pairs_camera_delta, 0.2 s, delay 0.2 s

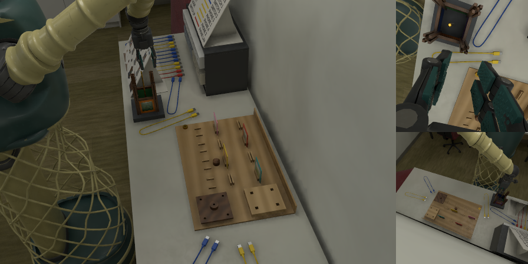R -214 -296 1668, 9 71 70, 98 -20 8, 40. Base. Camera 2068, -5 -72 -70

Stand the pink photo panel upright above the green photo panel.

position x=+87 y=+53 z=+0 rotation rx=-0.5 ry=-0.1 rz=+0.9 | base forward=+0 left=+0 turn_left=+0.0
